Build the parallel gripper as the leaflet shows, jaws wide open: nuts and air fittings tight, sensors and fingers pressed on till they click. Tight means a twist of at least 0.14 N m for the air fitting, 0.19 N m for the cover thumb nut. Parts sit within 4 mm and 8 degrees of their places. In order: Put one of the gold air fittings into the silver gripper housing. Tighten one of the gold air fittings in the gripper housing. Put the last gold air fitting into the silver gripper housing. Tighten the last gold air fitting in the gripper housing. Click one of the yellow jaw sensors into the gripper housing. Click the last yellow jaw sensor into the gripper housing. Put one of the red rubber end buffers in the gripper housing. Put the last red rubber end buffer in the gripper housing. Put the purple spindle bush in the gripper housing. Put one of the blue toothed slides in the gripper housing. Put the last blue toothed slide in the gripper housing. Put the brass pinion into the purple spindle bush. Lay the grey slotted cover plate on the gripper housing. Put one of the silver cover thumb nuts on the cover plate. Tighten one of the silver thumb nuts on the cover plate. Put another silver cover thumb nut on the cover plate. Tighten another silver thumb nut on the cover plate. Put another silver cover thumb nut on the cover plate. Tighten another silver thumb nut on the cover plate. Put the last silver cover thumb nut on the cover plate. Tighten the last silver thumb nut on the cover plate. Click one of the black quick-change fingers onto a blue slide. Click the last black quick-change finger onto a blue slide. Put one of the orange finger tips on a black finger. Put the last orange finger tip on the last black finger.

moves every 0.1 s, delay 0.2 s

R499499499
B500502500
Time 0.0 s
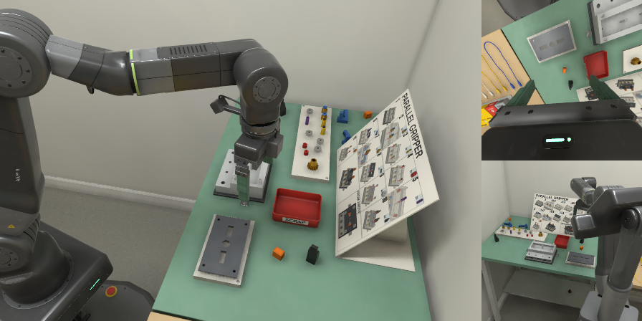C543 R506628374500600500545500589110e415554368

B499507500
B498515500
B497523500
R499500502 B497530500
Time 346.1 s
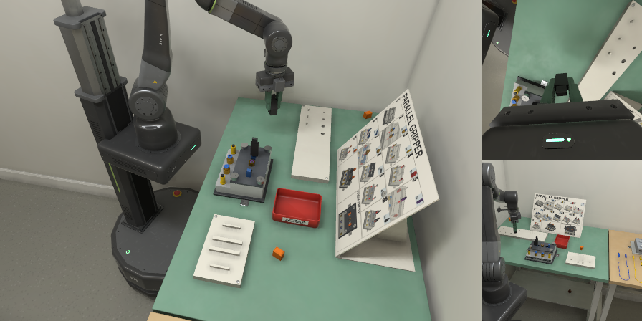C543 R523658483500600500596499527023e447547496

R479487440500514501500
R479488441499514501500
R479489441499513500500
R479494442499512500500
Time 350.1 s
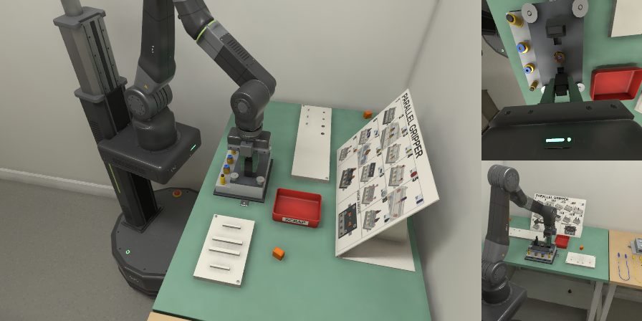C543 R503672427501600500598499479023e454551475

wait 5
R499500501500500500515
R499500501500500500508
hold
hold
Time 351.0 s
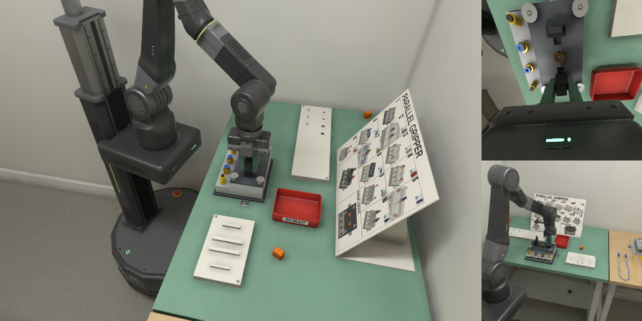C543 R503672427500600500598500479023e454551475

hold
hold
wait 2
R500487500
R500473500
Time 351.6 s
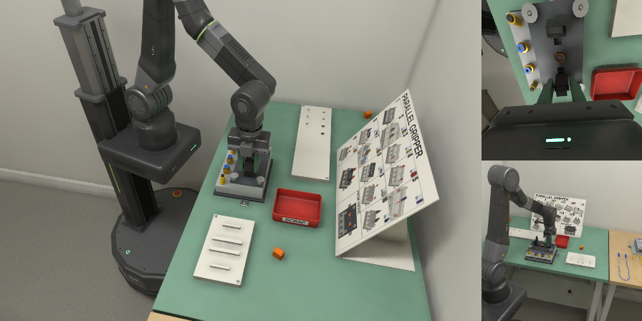C543 R503672427500600500598500479031e454551475

R500461501
R501459497500499500504
R506469481500491500500
R512485462500482501500
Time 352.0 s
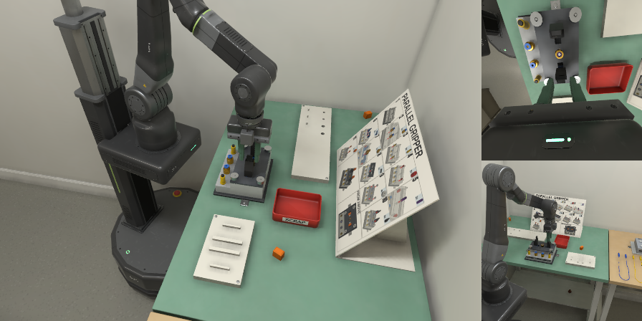C543 R504659427501600500598499479031e448549478

R516505450500475501500
R516520446500472500500
R516527446500469500500
R516528447500468500500
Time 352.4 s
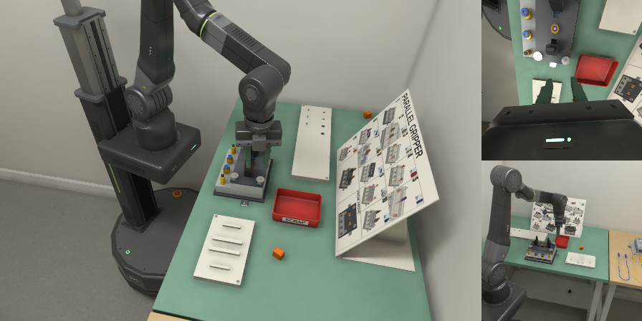C543 R509656410500600500600500508035e453551472

R515528448499468499500
R515527448499468499500
R514528450499471500500
R512530454499476500500
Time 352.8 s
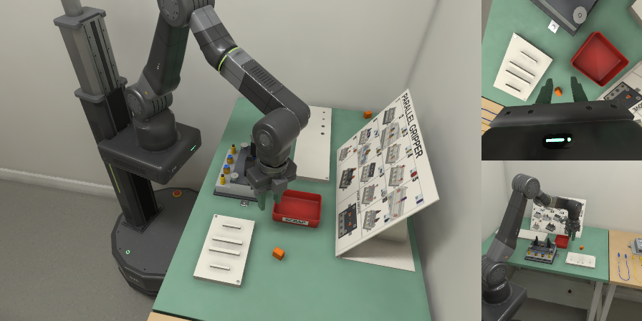C543 R516668387500600501585500553035e466563454

R508528467499483499500
R505523481499490499500
R503514493499495500500
R501507499
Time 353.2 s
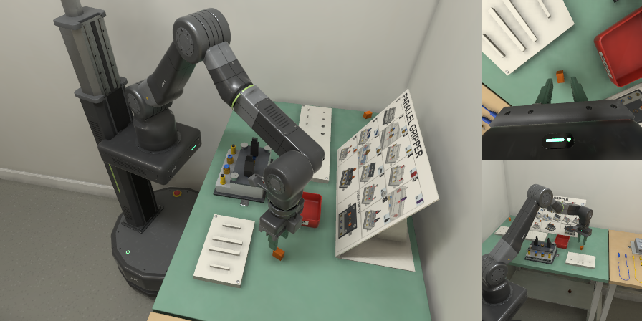C543 R521680369500600501564499577035e475577439

hold
hold
hold
R499509501
R499518501500499500500
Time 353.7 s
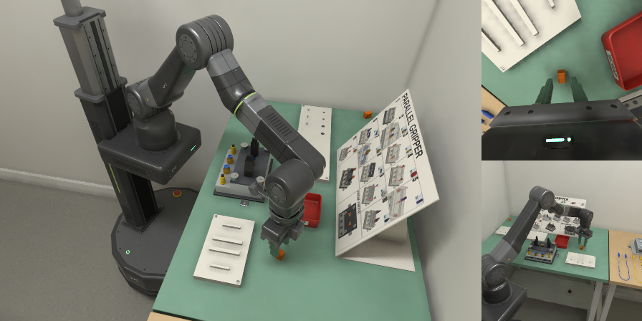C543 R522683368500600500562500578035e477580437

R499519502
R500513502
R499507502
hold
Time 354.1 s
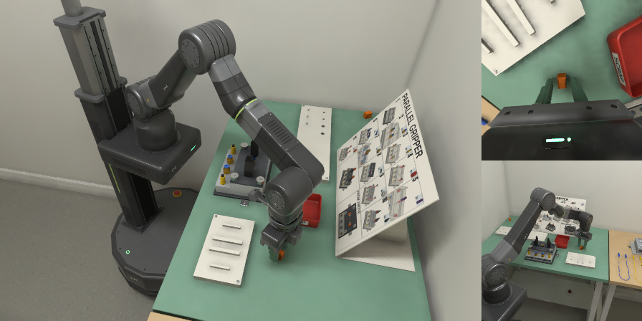C543 R521689368500600500561500579035e479583435

hold
R500498501500500499465
hold
hold
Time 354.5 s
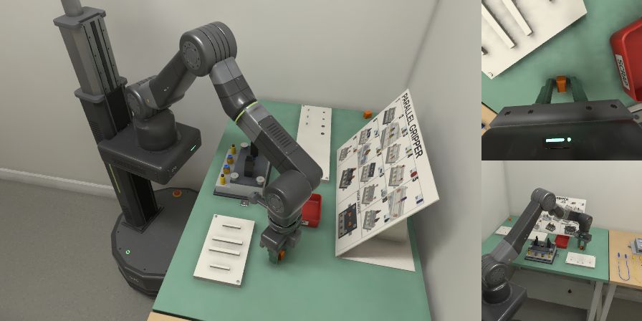C543 R521691369500600500561500579035e479583435

hold
hold
hold
hold
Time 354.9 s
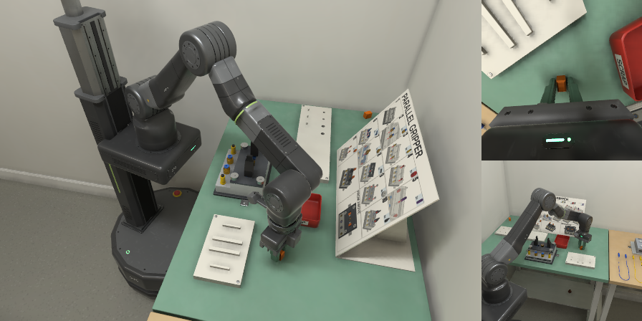C543 R521691369500600500561499579016e479583435

hold
R499493501
R499484503
R496471511500497500500
R493462523500494500500
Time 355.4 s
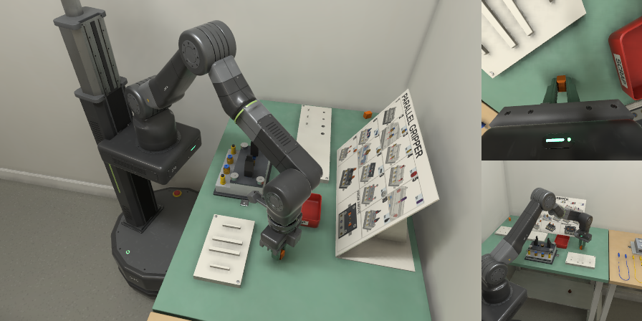C543 R521689369500600500561499579016e479583435

R489461537499491500500
R486464549500489501500
R484468555500488501500
R483471557501487500500
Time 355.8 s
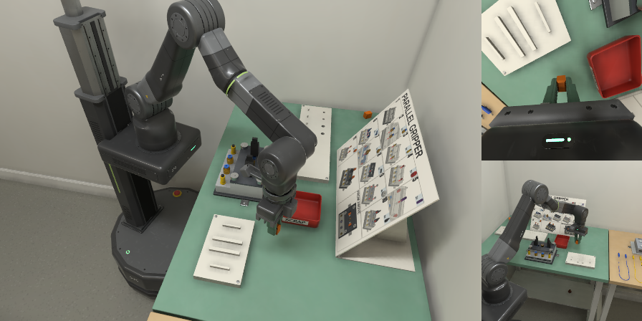C543 R518675380501600499553500585016e472571445

R481472558501486500500
R481472559501486501500
R482474559500488501500
R483478556500490500500
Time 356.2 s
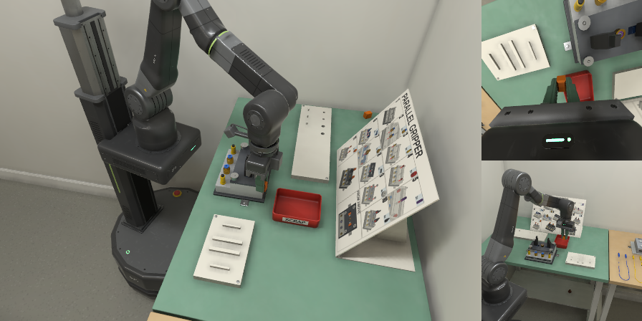C543 R510662405500600500535500594016e460557463

R486488544501492500500
R491498529501495500500
R497503514
R500503505
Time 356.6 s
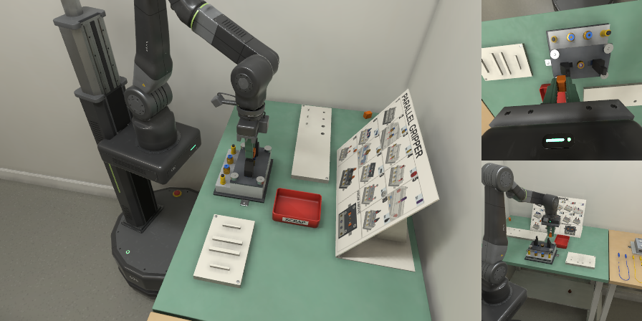C543 R504655426500600499522501598016e446548479

R500502501
R500502500
hold
R500500501
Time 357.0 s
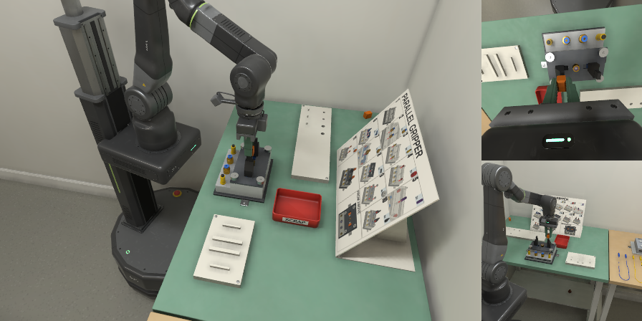C543 R503656428500600500521500598016e445548480

hold
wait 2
R499501500
R499502501
R500504501
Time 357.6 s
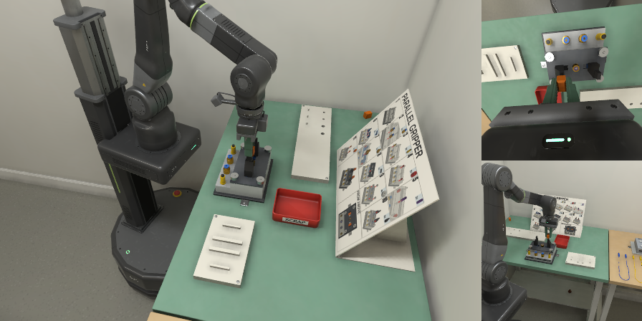C543 R504656428500600500521500598016e445548480

R500505501500499500500
R499506501
R499506501500500500500
R500505500
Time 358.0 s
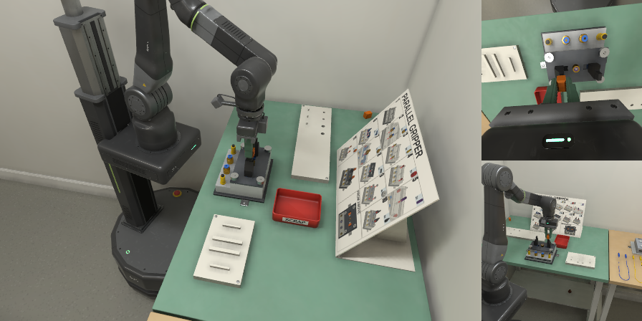C543 R504658428500600500521500598016e446548480

R500505500
R499505500
R499505500
R500505500
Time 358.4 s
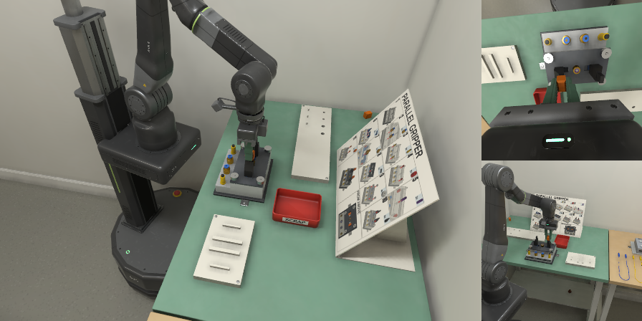C543 R504661428500600500521500598016e447549479

R500506501
R499506501
R499506501
R500500501
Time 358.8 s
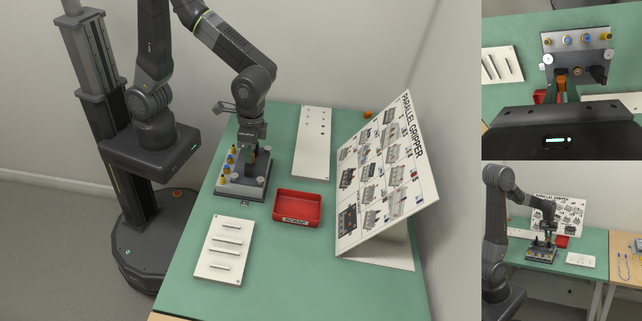C543 R504663428500600500521500598016e449549478

hold
hold
R499500500
hold
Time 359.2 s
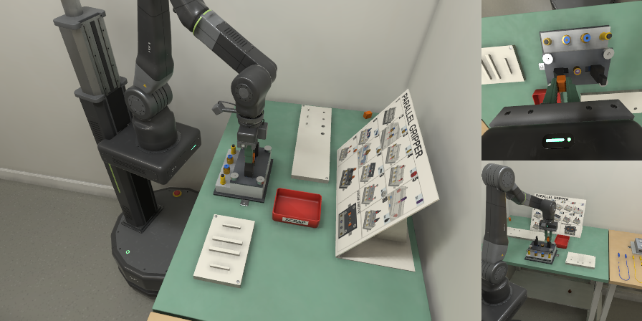C543 R504663428500600500521500598016e448549478

hold
R499500500500500500515
R499500501500500500508
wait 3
R499500500
hold
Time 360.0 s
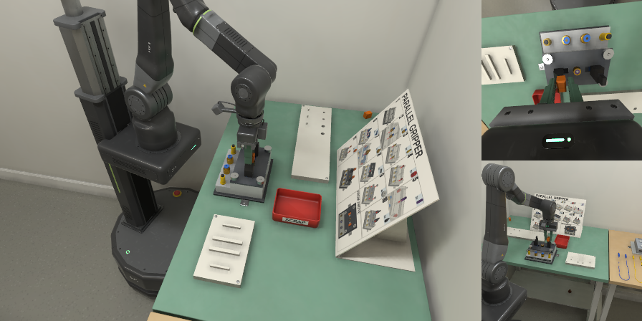C543 R504663428500600500521500598024e448549478

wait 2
R500485500
R503472502500500500511
R517473514500498499500
R532484528501496498500
